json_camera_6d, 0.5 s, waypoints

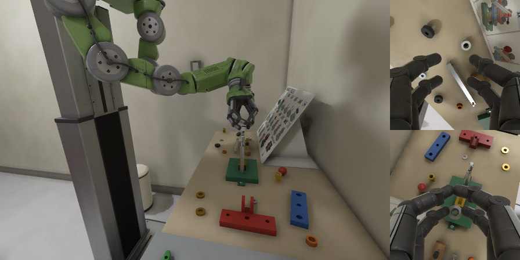R 177 -22 647, 9 91 -40, -100 8 -5, 0, tips 18 -8 144, 18 5 142, -18 16 146, -18 -16 146. L 255 -47 947, 6 96 28, 70 16 -70, 37, tips 19 26 146, 18 -27 147, -18 -26 147, -18 26 146. Base. Camera 345, -6 -96 -28
{"right": {"position": [0.177, -0.022, 0.647], "rotation": [0.018, -0.402, -0.916, -0.996, 0.076, -0.053], "gripper": 0.000, "thumb": [0.018, -0.008, 0.144], "index": [0.018, 0.005, 0.142], "middle": [-0.018, 0.016, 0.146], "ring": [-0.018, -0.016, 0.146]}, "left": {"position": [0.255, -0.047, 0.947], "rotation": [0.715, -0.234, 0.659, 0.697, 0.163, -0.698], "gripper": 0.037, "thumb": [0.019, 0.026, 0.146], "index": [0.018, -0.027, 0.147], "middle": [-0.018, -0.026, 0.147], "ring": [-0.018, 0.026, 0.146]}, "base": [0.000, 0.000, 0.000]}

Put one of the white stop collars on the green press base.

{"right": {"position": [0.177, 0.009, 0.655], "rotation": [0.019, -0.401, -0.916, -0.996, 0.077, -0.054], "gripper": 0.000, "thumb": [0.018, -0.006, 0.143], "index": [0.018, 0.002, 0.141], "middle": [-0.018, 0.001, 0.140], "ring": [-0.018, -0.001, 0.140]}, "left": {"position": [0.255, -0.048, 0.947], "rotation": [0.715, -0.234, 0.659, 0.697, 0.163, -0.698], "gripper": 0.037, "thumb": [0.019, 0.026, 0.146], "index": [0.018, -0.027, 0.147], "middle": [-0.018, -0.026, 0.147], "ring": [-0.018, 0.026, 0.146]}, "base": [0.000, 0.000, 0.000]}
